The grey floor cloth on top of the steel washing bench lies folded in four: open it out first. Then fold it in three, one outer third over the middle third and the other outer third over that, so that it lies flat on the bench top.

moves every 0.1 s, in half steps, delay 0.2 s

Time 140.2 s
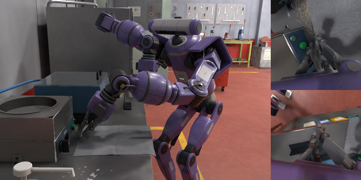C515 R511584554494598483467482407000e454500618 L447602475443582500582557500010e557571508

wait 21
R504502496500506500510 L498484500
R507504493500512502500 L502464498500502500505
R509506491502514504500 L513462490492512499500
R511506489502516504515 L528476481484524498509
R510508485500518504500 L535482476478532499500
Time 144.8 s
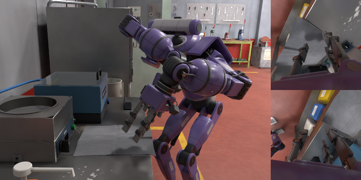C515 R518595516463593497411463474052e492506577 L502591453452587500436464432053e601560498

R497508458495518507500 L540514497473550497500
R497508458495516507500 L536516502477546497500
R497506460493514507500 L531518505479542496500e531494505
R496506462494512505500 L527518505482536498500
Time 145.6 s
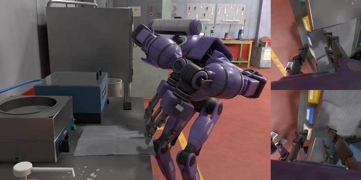C515 R517598499455589500411455499052e506517569 L517598453455589499411455499053e613559500

hold
R500512500 L500516500
R498526498500500500503 L500530500500500500503
R494532499 L496534498
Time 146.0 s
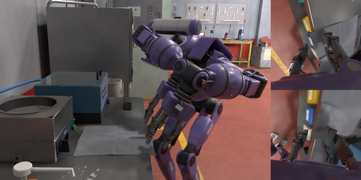C515 R517598499455589500411455499052e506517569 L517598454454589499411454500053e614560500

R490526499 L488528499
R480516500 L480516500
R472504501500500500489 L472504501500500500487
R472498501 L472498501
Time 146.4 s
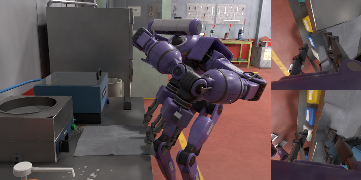C515 R515604498455589500411455499055e505520568 L515605453455589500411455500056e612563500

R480498500500500500475 L480496500500500498474
R492496499500500498500 L490494499
R500494500500500496472 L500494500500500496469
R504494500499500492500 L504496500501500492500
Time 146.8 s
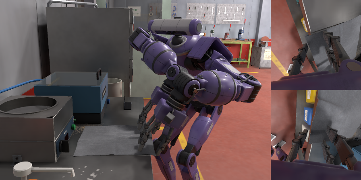C515 R510604498455589500411455499045e502520569 L510604454455589500411455500048e607563499

R504494500500500486494 L506496499500500486493
R502496500501500476500 L502496500499500476500
R500498500501500470496 L500498500500500468496
R498500502501500470500 L496498500501500470500
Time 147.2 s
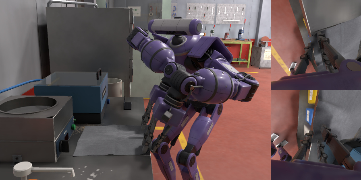C515 R510603498463593500407463499017e497519571 L511603453463593500407463500016e601561498

R498500500499500474497e461506515 L498500500499500474497
R500500500499500476500 L500500500499500476500
R500500500499500478495 L500500500499500478495
R496502500500500482495 L496500500500500482500
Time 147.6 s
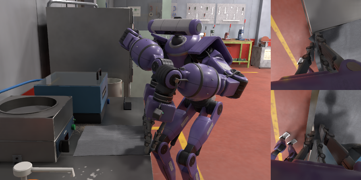C515 R510603498483599500401483499009e488521574 L510603453484599500401484500008e589558498

R494504501501500488500 L496504500499500488500
R494504499 L494504501
R492504499 L492504501
R490504499 L490504499
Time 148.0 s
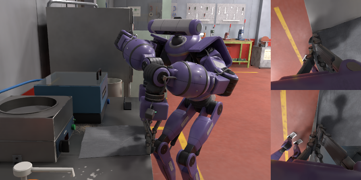C515 R509603499495600500400495499000e484523576 L510603453495600500400495500000e583557498

R490504501 L490504499
R494500501500500502500 L492500501500500502500
R496496500500500504500 L496494500500500504500
R496486498501500506500 L498484498501500506500
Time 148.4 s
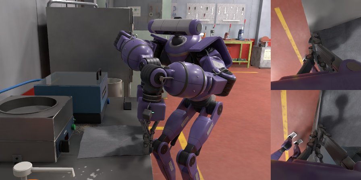C515 R508603499495600500400495499000e483524576 L508604454495600500400495500000e581557498

R494476499499500508500 L496476498501500508500
R494472501499500510500 L492472501499500510500
R494474501499500510500 L492472501499500510500
R498484500
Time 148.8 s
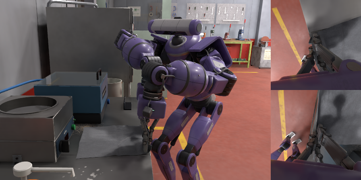C515 R506600498490599500401490499000e485520576 L507600453490599500401490500000e583556498

R498494500 L500496498
hold
hold
hold
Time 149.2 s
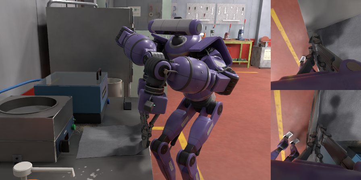C515 R506597498486599499401486499000e485519576 L506597453486599500401486500000e584555498

R488486499498500502500 L488488499498500502500
R475472497496500504500 L478476499494500505500
R470466497494500505500 L472472499493500507500
R470470499494500505500 L474474499493500507500
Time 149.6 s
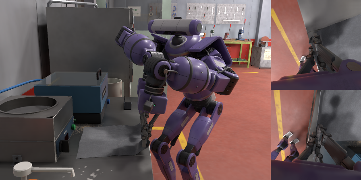C515 R504595498485599498401485499000e484517577 L504596453485599499401485500000e582554498

R465474496497500506500 L470478497495498509500
R459480495499500508500 L463482496497500510500
R455484495499500508500 L461486494497500510500
R455486497499500508500 L461490494497500510500
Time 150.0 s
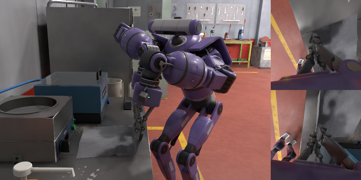C515 R497589498481598495402481500000e482514579 L498590453479598494402479500000e579553498

R457498497499500508500 L461498496497500510500e482496502
R457510495497500506500 L459508497497500510500
R455518495497500506500 L461516496497500510500
R455520497499500506500 L463518496497500508500
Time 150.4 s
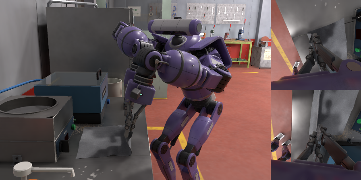C515 R487587497475597494403475500000e480513581 L489589452472596493404472501000e575553499

R465522496 L470520497
R473526497500500502500 L475524497
R475528497 L477526497
R477530497 L479528496
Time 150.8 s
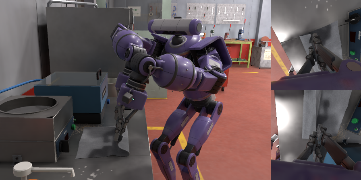C515 R479592496472596494404472500000e478517581 L482593451468594492405468501000e571555500

R482534498 L484530498
R488536499498500500525e496514498 L488532499500500502525
R490522499e496506500 L490520499
R490506501500500500530e496502502 L492508501500500500530
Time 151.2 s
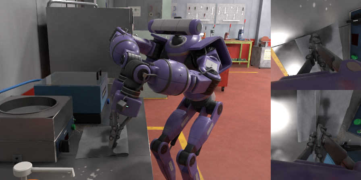C515 R474599495472596494404472500000e477521580 L478599450467594491405467501000e567558502

R488494499 L486494502
R484496502 L482494502
R476494501 L478490501
R472492499 L472490501
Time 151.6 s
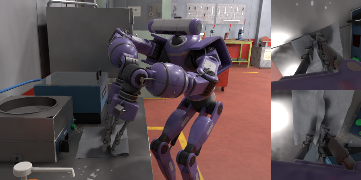C515 R472600495472596493404472500030e476521581 L475601451467594492406467501030e563557503

R468492500 L468492500
R468490500500500502500 L468488500
R478466501498500504500 L478466499498498504500
R492444499499500506500 L490446499497500506500
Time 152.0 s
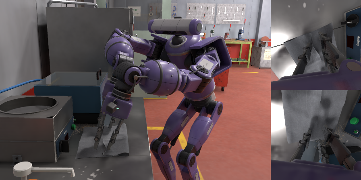C515 R465598495472596493404472500030e475522581 L469599451467594492406467501030e555554506

R500456500499500506500 L502456500
L502484500498500502500
hold
R498502498 L498504500
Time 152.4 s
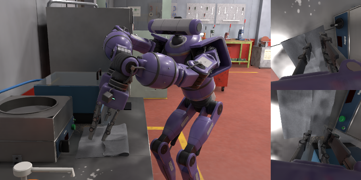C515 R464590495468594492405468500030e475517583 L467590451464593490407464502030e556551505

hold
R502498502
R504500502 L502500498
R525498505500500498500 L513502492502500498500
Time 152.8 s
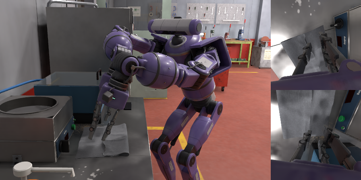C515 R463590495468594492405468500030e475517583 L467590451464593490407464502030e556551505

R550492510500500496503 L527502489501500494503
R569486520499500494500 L535502492501500492500
R576486530497500492500 L534504500501500492500
R575490542497500490500e491460523 L531508508501498490500
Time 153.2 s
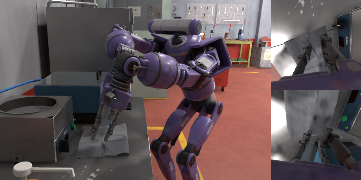C515 R471589497470595492405470501030e475514584 L471591449467594491406467502030e558551504

R576490550499500490500e489464525 L526510517501498488504
R577490558499500490500e485468528 L523510528501500488500
R576490564499498490500e482470532 L518510534501500488500
R568490569499498490500e482470534 L511512541501500488500
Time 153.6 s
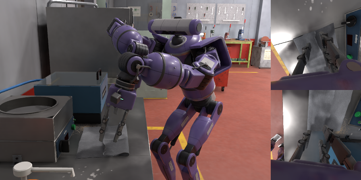C515 R487587506476597490403476501033e472506590 L477593452474596491403474501034e562552502

R563494573501500490503e482470536 L507514547503500488500
R555496572501500490503 L500514552503500490500
R546498571499500490503 L494512555501500490500
R534498569499500492503 L491514557501500490500
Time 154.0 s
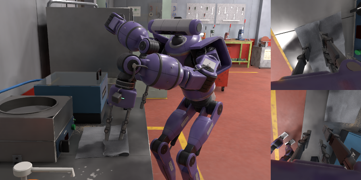C515 R502585522482598488402482500033e469499597 L479595461483598491401483500034e564555502

R523498560501500494500 L486512554501500494500e490504503
R512500535502500496500 L490518533502500496500
R505502511 L497520508
R500502500 L500522498
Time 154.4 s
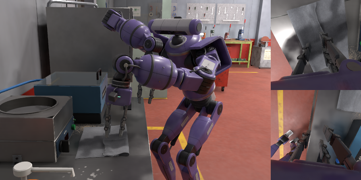C515 R509585535487598487401487500036e465497604 L477598473489599491401489500034e562556503

L500516498
L500508500
hold
R500500500
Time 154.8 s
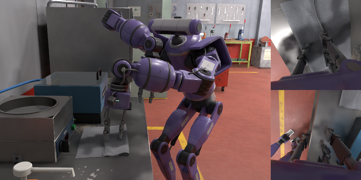C515 R509585536487598488401487500036e465497604 L477602473489599492401489500034e562558503

hold
hold
L506502501502500500500
L512502503502500498500
L520502502504500496500
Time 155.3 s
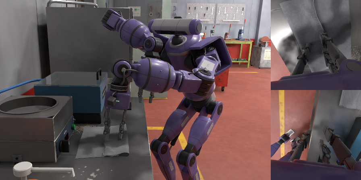C515 R509585536487598488401487500036e465497604 L477602473489599493401489500034e563558503

L527504503503500494500
L533504504505500493500
L537504506507500491500
L537504504507500491500
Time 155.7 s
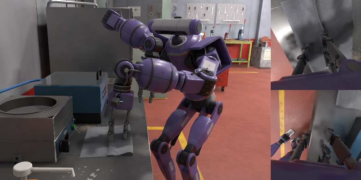C515 R509585536487598488401487500036e464497604 L483602474493600495400493500034e566558502

L533504506505498493500
L525504507503492494500
L519502508504482496500
L509502509504474498500
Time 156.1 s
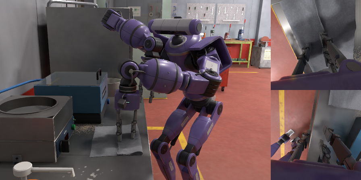C515 R509585536487598488401487500036e464497604 L490603475499600499400499497034e569559501

L503502510502468498500
L497502512500466498500
L495502513500464500500
L493502511500462500500
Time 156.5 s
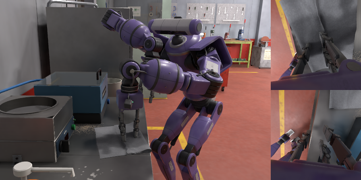C515 R509585536487598488401487500036e464497604 L491603477500600500403500475034e570560501

L493502511500460500500
L491502511500460500500e498496500
L491502511500458500500e500482496
L491502511500458500500e498488498
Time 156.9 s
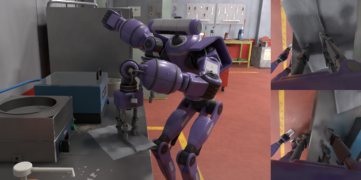C515 R509585536487598488401487500036e464497604 L490603480500600500415500448034e569560501

L489502509502456500500e492498503
L487502510502456500500
L487502508500454500500
L487502508500454500500
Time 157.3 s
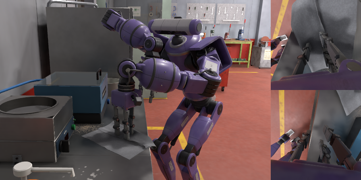C515 R509585536487598488401487500036e464497604 L488603482500600500436500423034e568559502

L485502508500454500500
L485502506500454500500
L484502502500452500500
L484502502500452500500
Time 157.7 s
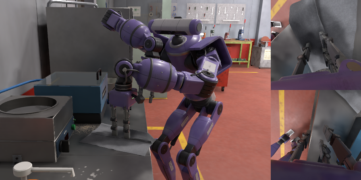C515 R509585536487598488401487500036e464497604 L485603484500600500467500406034e565560503

L484502502500452500500
L484502500500452500500
L484502498500452500500
L483502496500452500500
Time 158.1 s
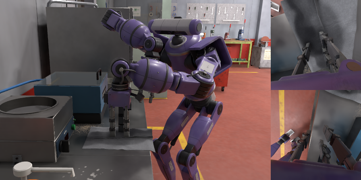C515 R509585536487598488401487500036e464497604 L482603484500600500503500400034e561561504

L483502494500454500500
L485502494500454500500
L487502493500452500500
L491502493498454500500e492498503
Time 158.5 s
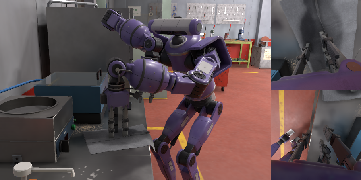C515 R509585536487598488401487500036e464497604 L478603483501600500537500407034e556561506

L495502493498454500500e496500502
L499502492500454502500e498502500
L499502494500456502500e500502500
L503502494500456500500
